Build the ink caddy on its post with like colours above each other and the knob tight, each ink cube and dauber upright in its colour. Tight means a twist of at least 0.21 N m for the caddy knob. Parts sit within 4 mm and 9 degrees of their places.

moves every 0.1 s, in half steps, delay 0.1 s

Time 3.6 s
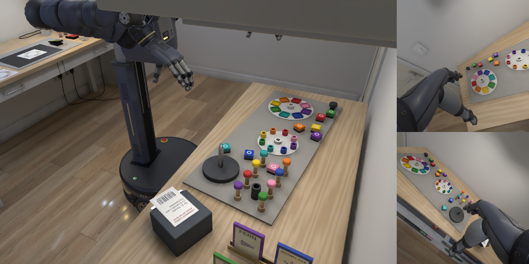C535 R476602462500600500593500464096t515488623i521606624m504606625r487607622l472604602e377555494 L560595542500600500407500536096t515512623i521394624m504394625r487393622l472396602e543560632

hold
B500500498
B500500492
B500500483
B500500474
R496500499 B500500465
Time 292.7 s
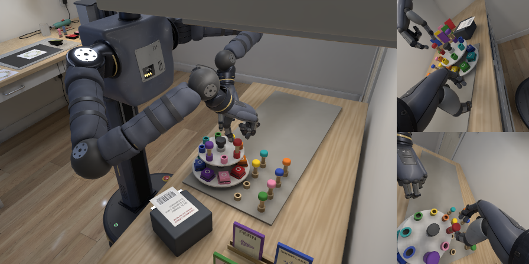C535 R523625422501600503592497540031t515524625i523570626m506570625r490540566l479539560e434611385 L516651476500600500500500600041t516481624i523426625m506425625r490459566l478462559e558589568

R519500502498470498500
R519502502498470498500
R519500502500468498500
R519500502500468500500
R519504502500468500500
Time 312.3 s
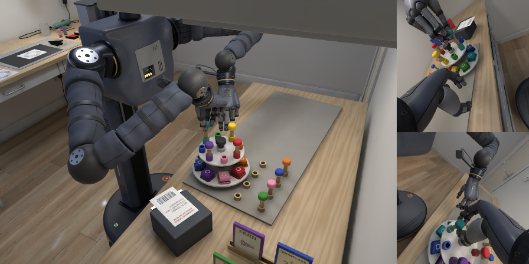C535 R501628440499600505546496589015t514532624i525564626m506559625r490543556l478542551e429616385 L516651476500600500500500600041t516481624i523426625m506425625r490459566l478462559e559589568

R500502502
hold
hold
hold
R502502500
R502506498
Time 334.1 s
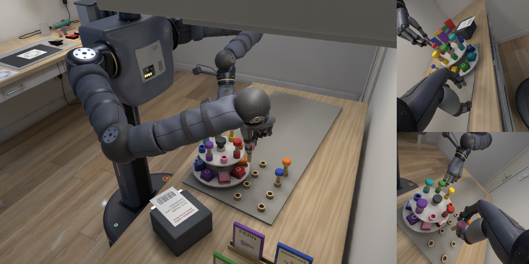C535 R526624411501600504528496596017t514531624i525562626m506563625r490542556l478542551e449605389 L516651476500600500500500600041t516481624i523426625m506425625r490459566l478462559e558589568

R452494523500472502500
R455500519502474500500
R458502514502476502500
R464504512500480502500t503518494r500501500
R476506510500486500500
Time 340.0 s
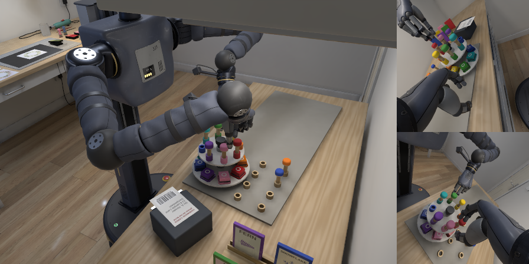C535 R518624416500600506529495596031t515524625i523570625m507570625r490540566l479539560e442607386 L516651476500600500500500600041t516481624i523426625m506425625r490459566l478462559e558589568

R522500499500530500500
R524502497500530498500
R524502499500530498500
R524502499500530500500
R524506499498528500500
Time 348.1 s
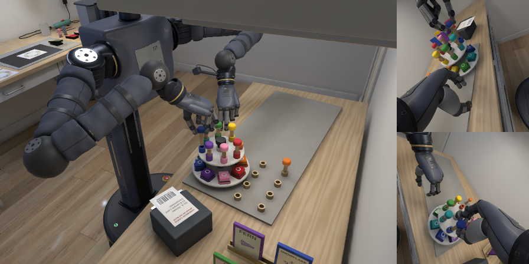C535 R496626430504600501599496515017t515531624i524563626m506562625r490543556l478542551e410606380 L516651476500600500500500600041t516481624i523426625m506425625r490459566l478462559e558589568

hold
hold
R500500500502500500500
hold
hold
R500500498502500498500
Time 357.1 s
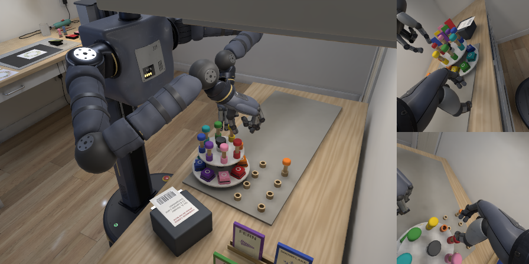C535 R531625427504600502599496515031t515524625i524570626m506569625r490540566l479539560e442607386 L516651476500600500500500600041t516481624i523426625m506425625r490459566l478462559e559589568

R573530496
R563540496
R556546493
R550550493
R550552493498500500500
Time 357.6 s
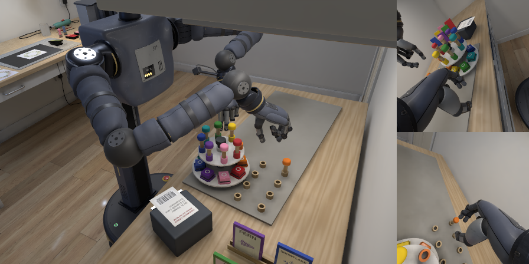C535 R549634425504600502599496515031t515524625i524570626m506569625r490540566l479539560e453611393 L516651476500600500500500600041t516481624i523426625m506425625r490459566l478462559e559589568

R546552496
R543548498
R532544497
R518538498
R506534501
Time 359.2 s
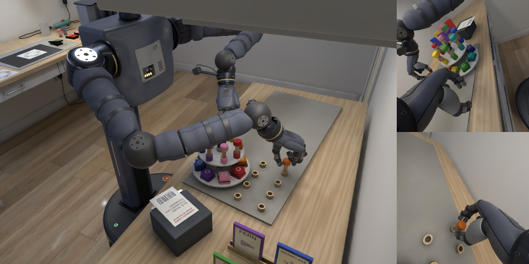C535 R560654424504600501599496515022t515528625i524565626m506565625r490540566l479539560e458618399 L516651476500600500500500600041t516481624i523426625m506425625r490459566l478462559e558589568

Rt499500500i500495500m500495500
Rt500503499i499497499m500499500
Rt501511497i499495498m500498498r500500498l500500498
Rt502519494i499493497m500495497r500500497
Rt502519494i499491497m499493497l500500497
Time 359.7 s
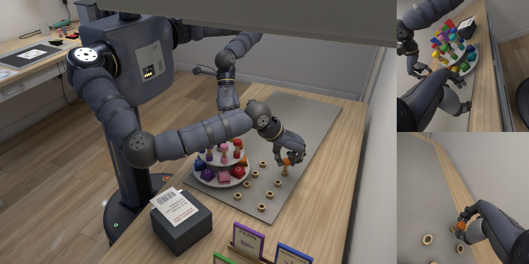C535 R560654424504600501599496515019t515529625i524562626m506563625r490540565l479539559e458618399 L516651476500600500500500600041t516481624i523426625m506425625r490459566l478462559e558589568

Ri498490497m499492497r500500497
Rr500500497l501501497
Rr500500497
Rr500500497l500501498
R500496498r500500497l500500498
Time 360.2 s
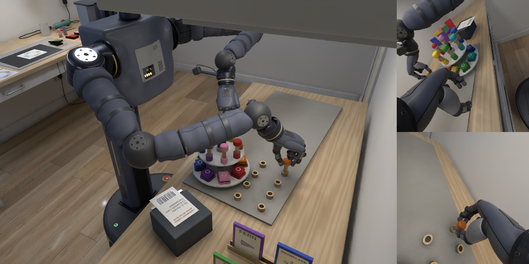C535 R560654424504600501599496515017t515530624i524562626m506563625r490540561l479540555e458618399 L516651476500600500500500600041t516481624i523426625m506425625r490459566l478462559e558589568

R500488498
R500476500r500501498l500501498
R500466502e505478493
R494456501
R482448502r499501499l500501499
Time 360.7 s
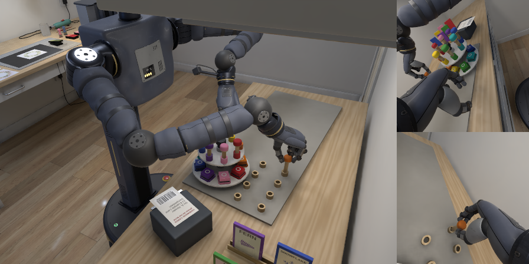C535 R560649424504600501599496515017t515530624i524562626m506563625r491541558l479541552e459614398 L516652476500600500500500600041t516481624i523426625m506425625r490459566l478462559e558589568

R472436504
R465424508
R460420511r500501499
R452428515
R440446518
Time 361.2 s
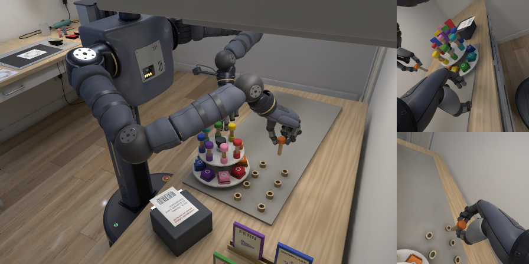C535 R552630426505600501599495515017t515530624i524562626m506563625r490542556l478542551e455608393 L516651476500600500500500600041t516481624i523426625m506425625r490459566l478462559e559589568

R430466516
R422484516
R418494517e447498473
R425500515
R440502514
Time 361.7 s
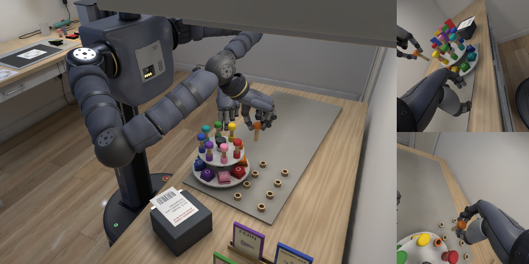C535 R532623431505600500599495515017t515530624i524562626m506563625r490542556l478542551e442607386 L516651476500600500500500600041t516481624i523426625m506425625r490459566l478462559e558589568

R460506511
R481512506
R494512501500500502500
R498506500
R500502500500500502500
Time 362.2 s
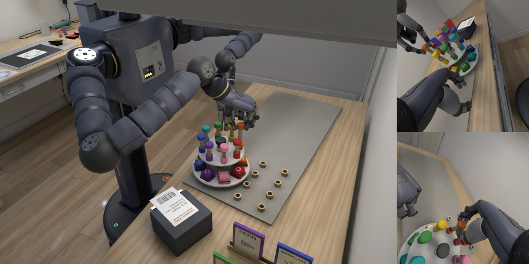C535 R525625433504600501599496515017t515530624i524562626m506563625r490542556l478542551e438608385 L516651476500600500499500600041t516481624i523426625m506425625r490459566l478462559e558589568

R500500500
hold
R500502500
R500506500502500498500
R502508500
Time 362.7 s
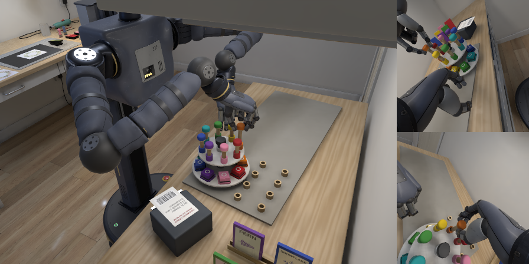C535 R525626433504600501599496515017t515530624i524562626m506563625r490542556l478542551e438608385 L516651476500600500500500600041t516481624i523426625m506425625r490459566l478462559e559589568

R502508500
R502506502502500500500
hold
Rt501516495i498489496r500501500
hold
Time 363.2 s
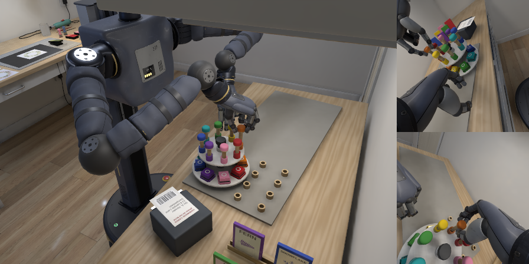C535 R525627433504600503599495515017t515530624i524562626m506563625r490542556l478542551e438609385 L516651476500600500500500600041t516481624i523426625m506425625r490459566l478462559e558589568

hold
R498502500
R498506500
R498508500
R498508500502500500500
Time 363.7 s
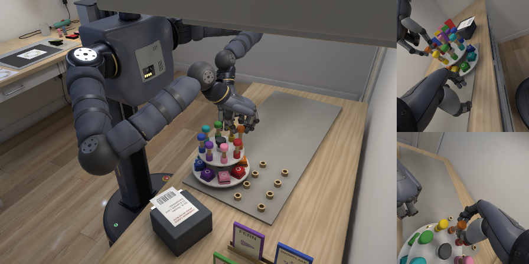C535 R525628433504600502599495515017t514530624i524561625m506562625r490543556l478542551e437610385 L516651476500600500500500600041t516481624i523426625m506425625r490459566l478462559e559589568

R498508500
R500506500
R500504500
hold
hold
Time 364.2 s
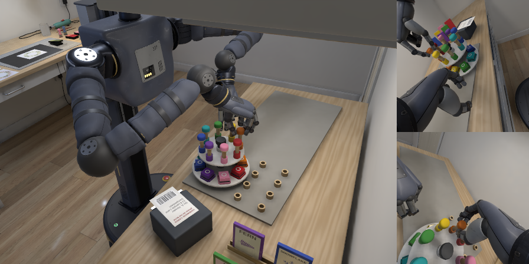C535 R525630433505600503599495515017t514530624i524561625m506562625r490543556l478542551e436611385 L516651476500600500500500600041t516481624i523426625m506425625r490459566l478462559e559589568

hold
R500502498
R500504498
R500508500
R502510500
R502510498
R500508498t503517495
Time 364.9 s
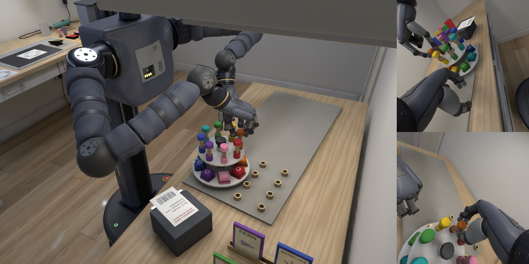C535 R525632433505600503599495515017t514530624i524561625m506562625r490543556l478542551e436612385 L516651476500600500500500600041t516481624i523426625m506425625r490459566l478462559e559589568

hold
hold
hold
Rt501509498i499495499m500496499
Rt499500500i500499500m500500501
Rt500499500i500501500m500502500
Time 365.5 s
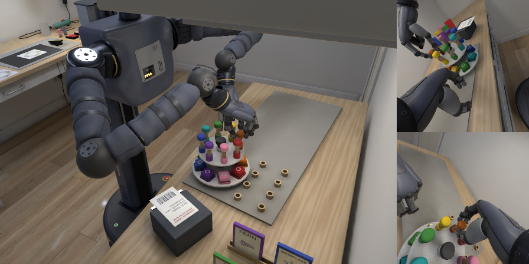C535 R525632433505600503599495515018t515529624i524562626m506563625r490543556l478542551e436612385 L516651476500600500500500600041t516481624i523426625m506425625r490459566l478462559e559589568

Rt500497500i500503500m500503500
Rt500497499i500504499m500504499
Rt500495500i500507500m500505500r500499502l500499501
Rt500497500r500500504l501498505
Rm501502500r500498506l500499503
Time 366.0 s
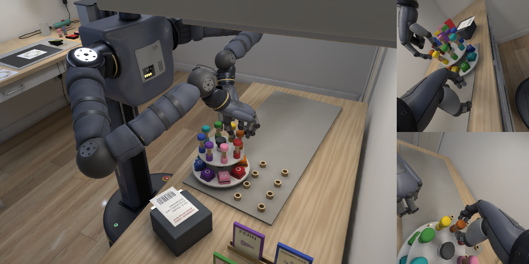C535 R525632433505600503599495515030t514524624i524569626m506569625r490542558l478541553e436612385 L516651476500600500500500600041t516481624i523426625m506425625r490459566l478462559e559589568

Ri499501500r500499503l501497504
Rr500500502l500498503
Rr500500502
Rl500500502
Rr500500502
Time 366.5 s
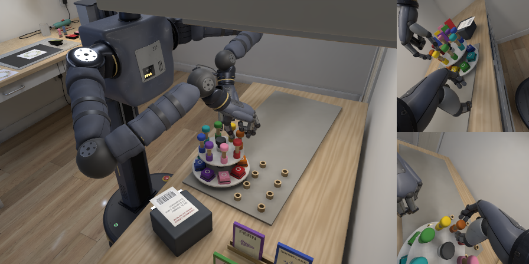C535 R525632433505600503599495515031t514524624i523570626m506569625r490541563l478538558e436612385 L516651476500600500500500600041t516481624i523426625m506425625r490459566l478462559e559589568

Rr500500502l501500501
Rl500501501
Rr500499501
Rr500499501
R500498500
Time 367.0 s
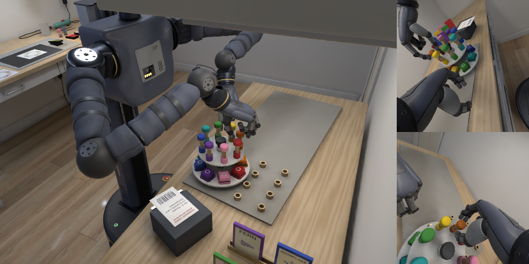C535 R525632433505600503599495515031t514524624i523570626m506569625r490541565l478539559e436612385 L516651476500600500500500600041t516481624i523426625m506425625r490459566l478462559e559589568

R502492500 L505498503
R502482500 L510496506
R500472500 L516492509500502500500
R497464497 L524490513500506500500
R494462491500498500500 L528486514500508500500
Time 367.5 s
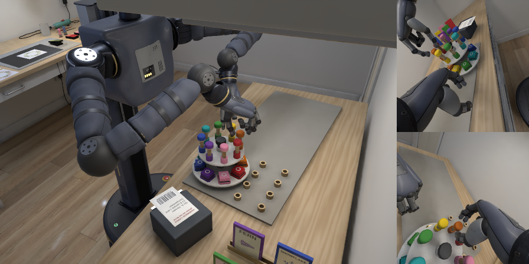C535 R525627432505600503599495515031t514524624i523570626m506569625r490540566l478539559e437610385 L519650478500600500501500600041t516481624i523426625m506425625r490459566l478462559e558588572

R487466480500496502500 L530484516500508500500
R477474462498490502500 L533482517500506500500
R467480446497486505500 L535482519500506500500
R461484437495486505500 L535484519500508500500
R459486436497486503500 L535486517500508500500
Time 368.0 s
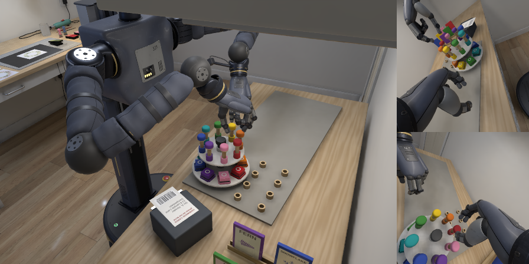C535 R518620421502600502597498524031t514524624i523570626m506569625r490540566l478539559e429605382 L528646483500600500508500600041t516481624i523426625m506425625r490459566l478462559e554584582

R459492438497484503500 L530486516500506500500
R459498440498484502500 L525488513500506500500
R456506442498486502500 L518492508e494490510
R454510443500486502500e441494495 L512496506
R454512445500486500500
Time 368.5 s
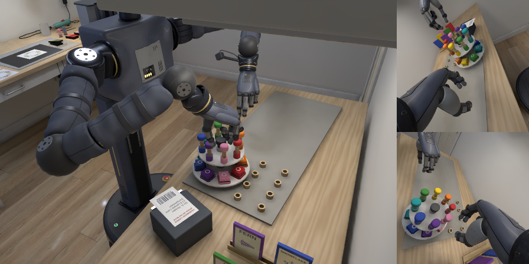C535 R507620405500600500593500537031t514524624i523570626m506569625r490540566l478539559e414604380 L534643485500600499512501599041t516481624i523426625m506425625r490459566l478462559e552583587

R457512448500486500500
R458512452500486500500
R459512454500488502500 L500500500
R463508457500490500500
R467506463500490500500 L500498500500502500500
